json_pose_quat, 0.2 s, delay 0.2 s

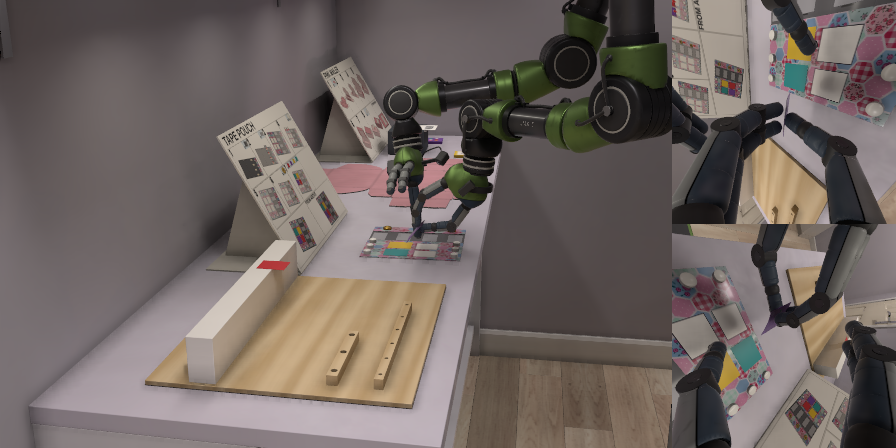R 457 61 93, -24 77 -59, 8 62 78, 126, tips 0 -75 145, 12 74 147, -12 74 147. L 416 87 78, 71 16 -69, -67 -13 -73, 1, tips 0 9 145, 12 -9 146, -12 -9 146. Base. Camera -81 1583 562, 40 -87 -29, -91 -41 -3
{"right": {"position": [0.457, 0.061, 0.093], "rotation": [0.125, 0.016, -0.892, -0.435], "gripper": 0.126, "thumb": [0.000, -0.075, 0.145], "index": [0.012, 0.074, 0.147], "middle": [-0.012, 0.074, 0.147]}, "left": {"position": [0.416, 0.087, 0.078], "rotation": [0.310, -0.712, 0.580, -0.246], "gripper": 0.001, "thumb": [0.000, 0.009, 0.145], "index": [0.012, -0.009, 0.146], "middle": [-0.012, -0.009, 0.146]}, "base": [0.000, 0.000, 0.000]}

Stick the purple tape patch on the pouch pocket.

{"right": {"position": [0.457, 0.060, 0.094], "rotation": [0.125, 0.016, -0.891, -0.435], "index": [0.012, 0.073, 0.146], "middle": [-0.012, 0.073, 0.146]}, "left": {"position": [0.420, 0.056, 0.044], "rotation": [0.290, -0.720, 0.586, -0.233], "thumb": [0.000, 0.009, 0.146]}}
